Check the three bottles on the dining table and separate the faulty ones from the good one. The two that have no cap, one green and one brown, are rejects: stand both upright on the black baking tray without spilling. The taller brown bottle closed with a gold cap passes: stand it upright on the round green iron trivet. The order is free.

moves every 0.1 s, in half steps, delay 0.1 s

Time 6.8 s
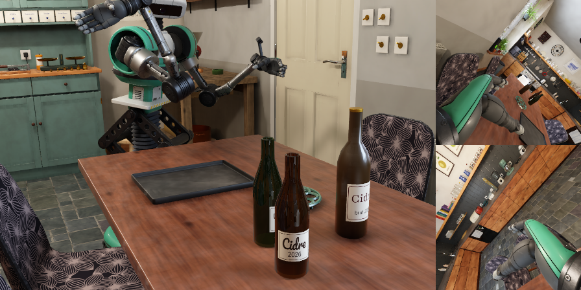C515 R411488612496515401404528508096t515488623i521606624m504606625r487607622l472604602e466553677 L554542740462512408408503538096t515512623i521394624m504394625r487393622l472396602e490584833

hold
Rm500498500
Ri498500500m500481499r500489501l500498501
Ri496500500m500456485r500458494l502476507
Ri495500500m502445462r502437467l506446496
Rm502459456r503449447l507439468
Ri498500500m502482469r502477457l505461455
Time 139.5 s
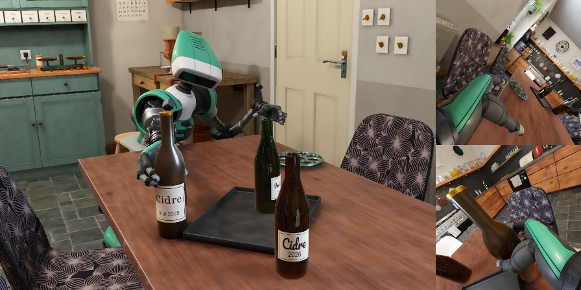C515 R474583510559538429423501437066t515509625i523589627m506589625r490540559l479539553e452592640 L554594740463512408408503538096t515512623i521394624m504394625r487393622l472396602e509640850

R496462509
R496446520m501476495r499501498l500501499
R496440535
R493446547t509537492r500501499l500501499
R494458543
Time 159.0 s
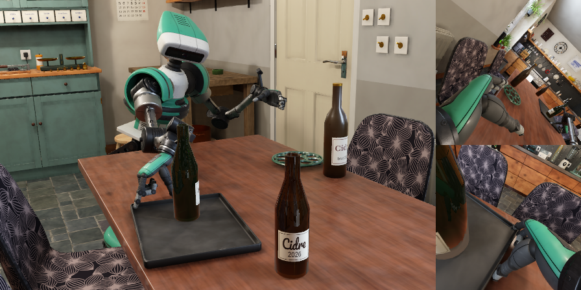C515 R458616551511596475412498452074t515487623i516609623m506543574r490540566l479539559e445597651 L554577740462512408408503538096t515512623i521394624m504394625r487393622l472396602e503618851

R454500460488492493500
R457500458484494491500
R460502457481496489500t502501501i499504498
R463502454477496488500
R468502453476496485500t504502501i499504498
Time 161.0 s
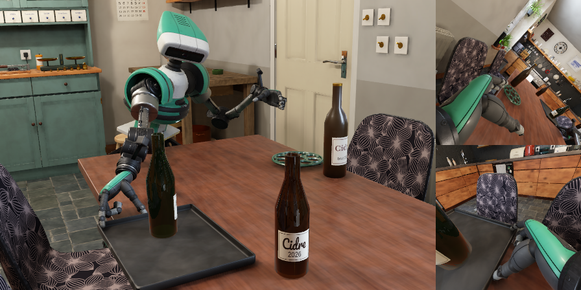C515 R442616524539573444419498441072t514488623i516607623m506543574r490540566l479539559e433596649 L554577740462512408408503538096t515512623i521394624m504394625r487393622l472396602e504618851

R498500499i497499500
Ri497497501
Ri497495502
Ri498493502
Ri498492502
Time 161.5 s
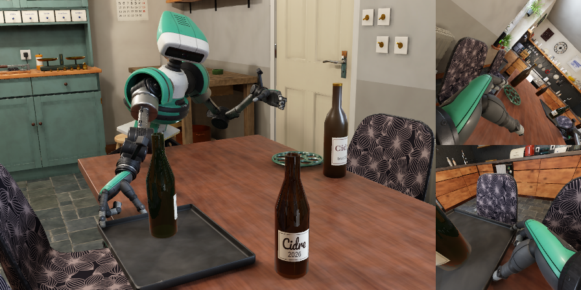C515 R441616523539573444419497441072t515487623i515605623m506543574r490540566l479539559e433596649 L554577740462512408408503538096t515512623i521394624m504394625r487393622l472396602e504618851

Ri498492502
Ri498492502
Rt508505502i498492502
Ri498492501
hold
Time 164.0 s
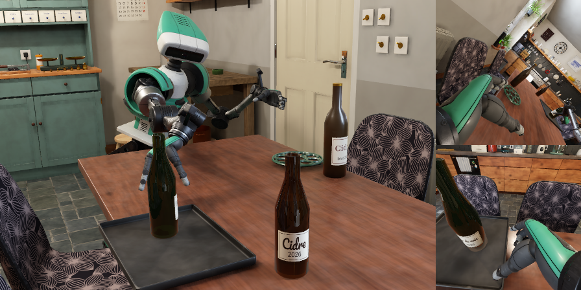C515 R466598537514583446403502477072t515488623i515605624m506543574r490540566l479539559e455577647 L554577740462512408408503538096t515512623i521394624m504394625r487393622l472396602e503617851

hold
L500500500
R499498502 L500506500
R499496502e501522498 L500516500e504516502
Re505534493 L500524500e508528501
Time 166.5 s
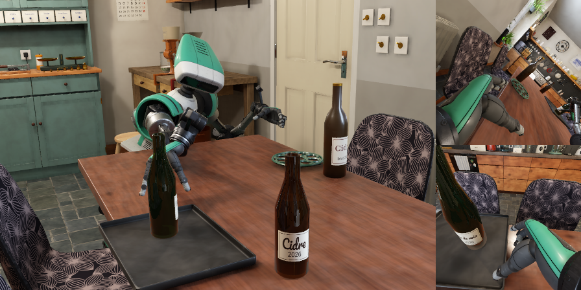C515 R467603536513584447402502478072t515488623i515605624m506543574r490540566l479539559e461598642 L554597740463513408408504538096t515512623i521394624m504394625r487393622l472396602e511643852

R500546500510500502500
R501548498511500500500
R499546497511500500500
R501530494506496501500
R503514488500490500500
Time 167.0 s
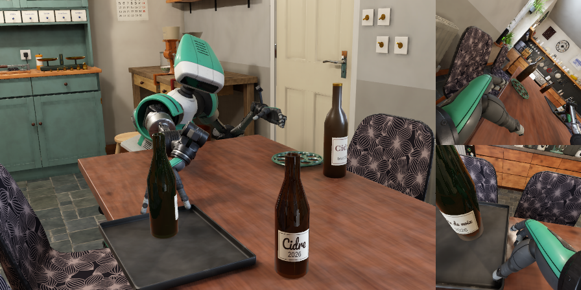C515 R467615536512589455402502478072t515488623i515605624m506543574r490540566l479539559e461598641 L554597740463513408408504538096t515512623i521394624m504394625r487393622l472396602e511643852

R505504485496488500500
R507500483494488499500
R509502480492492499500
R507502479491496496500
R506500481489498495500i502499501
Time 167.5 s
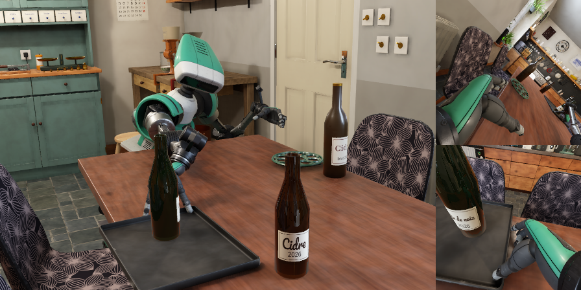C515 R469616532516586452404502470072t516488623i514607623m506543574r490540566l479539559e461598641 L554597740463513408408504538096t515512623i521394624m504394625r487393622l472396602e511643852

R506502481488498497500
R507502479486500498500i503498501
R509502480485500495500
R509502480485500495500t499500500
R509502480484500497500
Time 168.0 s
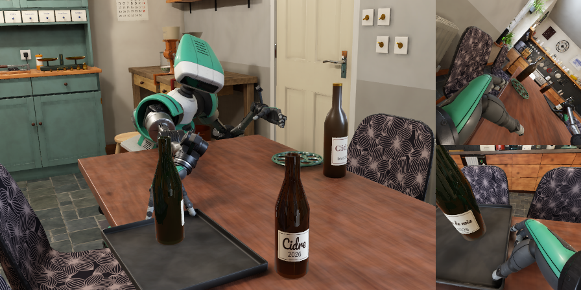C515 R471616526520579442404502471072t516488623i515605624m506543574r490540566l479539559e461598641 L554597740463513408408504538096t515512623i521394624m504394625r487393622l472396602e511643852

R508502482486502498500i503500500
R507504483486502496500
R504502486488500497500
R502502490490500498500i502502499
R503500493t498501500
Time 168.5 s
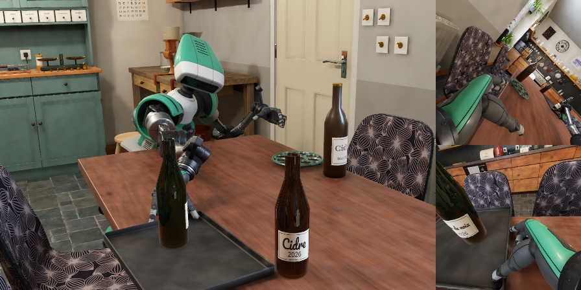C515 R473616522521571433404502473071t516487623i516603624m506543574r490540566l479539559e461598641 L554597740463513408408504538096t515512623i521394624m504394625r487393622l472396602e511643852

Ri502503499
Ri502503499
Ri502504499
hold
hold
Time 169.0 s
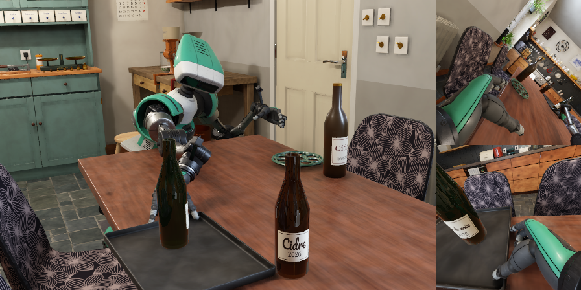C515 R473616522521570432404503473071t516489623i516605624m506543574r490540566l479539559e461597641 L554597740463513408408504538096t515512623i521394624m504394625r487393622l472396602e511643852

Ri501502499
hold
R499500497499498502500t497499500i500500499
R499500497499496502500t498499499
R502500496499494502500
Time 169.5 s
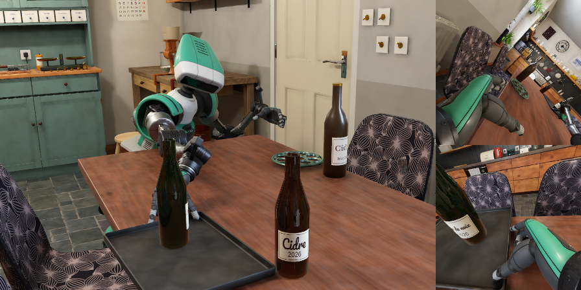C515 R473616521521570432404502472073t515487623i515605624m506543574r490540566l479539559e461597641 L554597740463513408408504538096t515512623i521394624m504394625r487393622l472396602e511643852

R502502494500494500500
R503502493500494500500
R503502493499492502500t498502501
R504502491499490502500t498502501i503501500
R506502492499490502500t497502501i503500500
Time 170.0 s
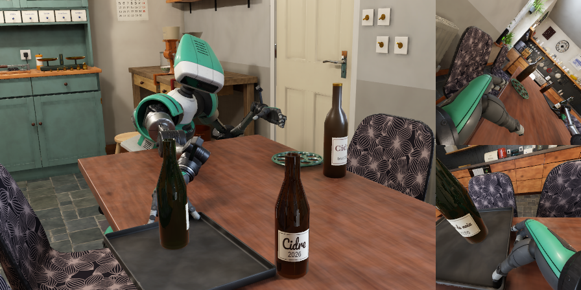C515 R473616521523570432405501468073t516487622i513607623m506543574r490540566l479539559e461598641 L554597740463512408408504538096t515512623i521394624m504394625r487393622l472396602e511643852

R506502492499490502500i504499500
R506502492499490502500
R507504490499490502500t494499500i505498501
R507504490497488501500t493499499i506498501
R507504490497488501500t491499499
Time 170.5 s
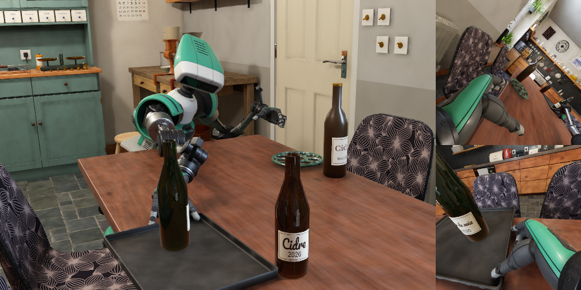C515 R474616519525570433407500464071t519489624i513608622m506543574r490540566l479539559e460597641 L554597740463512408408504538096t515512623i521394624m504394625r487393622l472396602e511643852

R508504491499488502500t490499499i507498501
R508502491499488502500t488498499
R508504491499488502500t487497498i508498501
R508504491499488502500t486497498
R508504492499488502500t485497498i509497502
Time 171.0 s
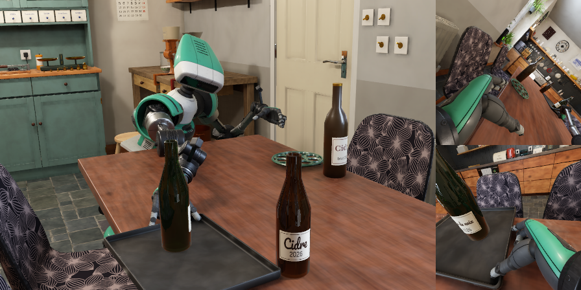C515 R475616518528569433408500461071t521490624i513609622m506543574r490540566l479539559e460597641 L554597740463512408408504538096t515512623i521394624m504394625r487393622l472396602e510643852

R508504492t484496497
Rt483496497i510496502
Rt482495496
Rt481495496i511496502
Rt480496496
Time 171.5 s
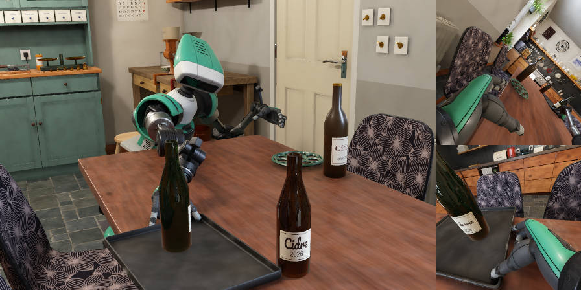C515 R475616518529569434408500460072t519489624i513609622m506543574r490540566l479539559e460597641 L554597740463512408408504538096t515512623i521394624m504394625r487393622l472396602e510643852

R508506491500486504500
R507506488499482506500t480496496i512495502
R510506487498480506500t478496495
R512506488498480506500i512496502
R514506488498480506500t476498495
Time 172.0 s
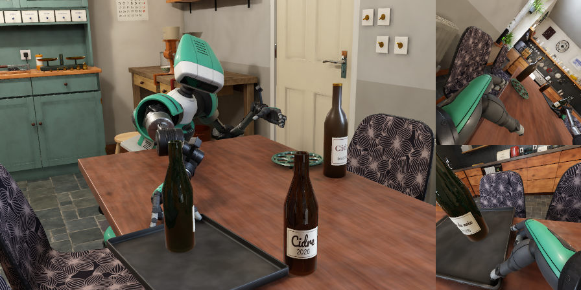C515 R475616517531569435410500457073t520487623i515607623m506543574r490540566l479539559e459596641 L554597740463513408408504538096t515512623i521394624m504394625r487393622l472396602e510643852

R516506489498478506500
R517506490498478506500t476499495i510497501
R517506490497480507500
R518506493497480507500t477498495
R520508493498480506500
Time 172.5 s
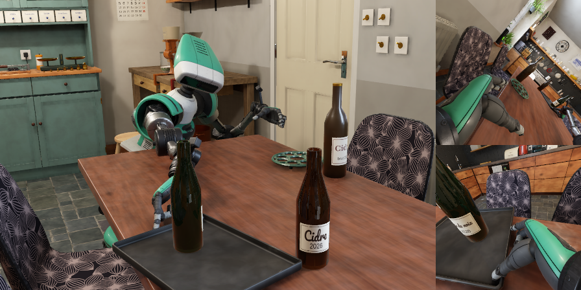C515 R477616516537569437413500450073t517488623i516608623m506543574r490540566l479539559e458596640 L554597740463513408408504538096t515512623i521394624m504394625r487393622l472396602e511643852

R522508494498480506500t479497495
R522508494497480507500t479496495
R522508494497480507500t480496495
R522508494498482506500t481495495
R519508495498484506500t482495496
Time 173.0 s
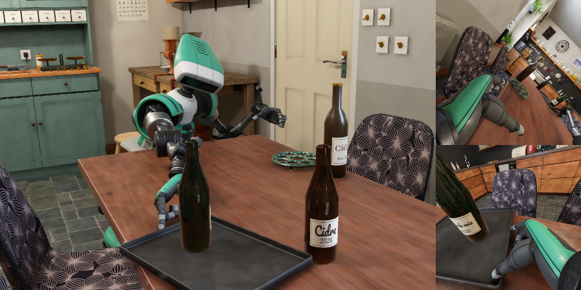C515 R480615516541569440418500443073t517488623i516608623m506543574r490540566l479539559e458597640 L554597740463513408408504538096t515512623i521394624m504394625r487393622l472396602e510643852

R518508495498484506500t483495496
R515508496t483495496i508497501
hold
hold
R516508498
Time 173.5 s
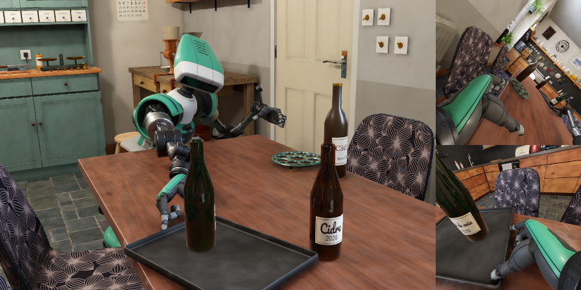C515 R481616516543569442420500440074t519487623i516608623m506543574r490540566l479539559e458597640 L554597740463513408408504538096t515512623i521394624m504394625r487393622l472396602e511643852

R522508501t481496496i507497501
R523508501498488506500t481497496
R526508500500486504500t480497496
R527508499500484504500t479498496i507496502
R527508499500482504500i507495502
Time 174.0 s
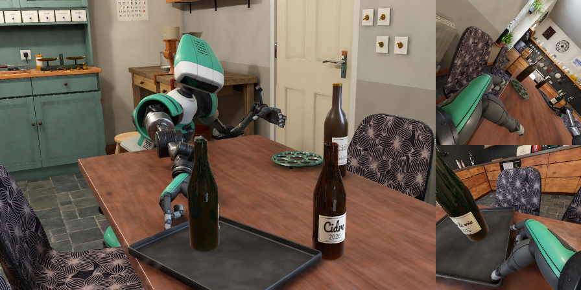C515 R483616517544569443420500439075t517486623i516609622m506543574r490540566l479539559e459597641 L554597740463513408408504538096t515512623i521394624m504394625r487393622l472396602e511643852

R529510497498480506500
R529510497498480506500t480497496
R529510499498480504500t479498496i507493503
R527510499498478504500t479498496
R525510498498478506500t480498496
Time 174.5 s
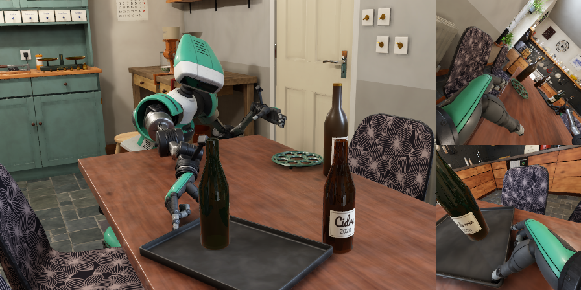C515 R488615517549569447426501433074t517487623i515610622m506543574r490540566l479539559e460597641 L554597740463512408408504538096t515512623i521394624m504394625r487393622l472396602e510643852

R525510498498478506500i507492503
R526512500498478504500
R526512500498478504500t479498496
R526512500498478504500i507491503
R526512500498478504500i508491503
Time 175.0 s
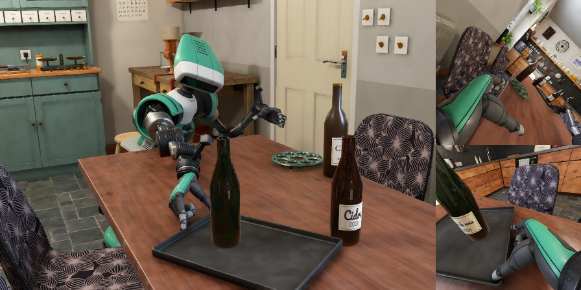C515 R491615518553569451432501427074t516487623i515610622m506543574r490540566l479539559e460597641 L554597740463513408408504538096t515512623i521394624m504394625r487393622l472396602e511643852

R525512502498478504500
R525512502498478504500t479499496i508491504
R527512503498478504500i508490504
R526512505498478506500
R526512505497478503500t479499496
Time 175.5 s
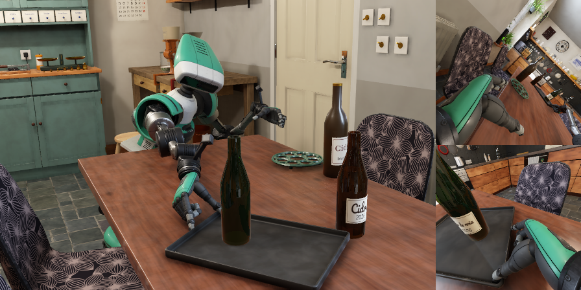C515 R495615519557569457439501421075t516487623i515610622m506543574r490540566l479539559e460596641 L554597740463513408408504538096t515512623i521394624m504394625r487393622l472396602e511643852

R524512504497478503500
R524512504498478504500t479500496i508490504
R524512506498480504500
R524512506498480504500t480501496
R520514504498482506500
